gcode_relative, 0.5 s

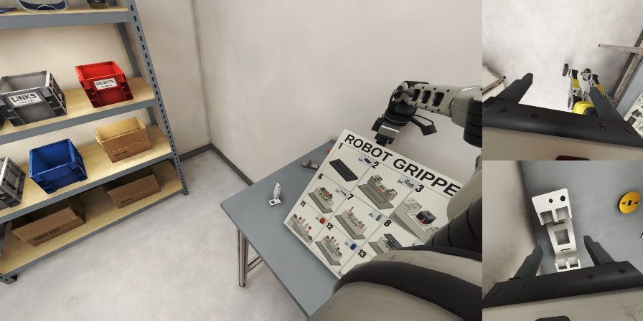R 311 -717 87, 0 0 -100, -28 96 0, 80. L 300 300 362, 0 0 -100, 0 -100 0, 110. Base. Head -31 41. Camera 112 -44 505, 64 -39 -66, -52 -85 0

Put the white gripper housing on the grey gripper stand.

T1 G91 G1 X1.4 Y-0.4 Z-33.4
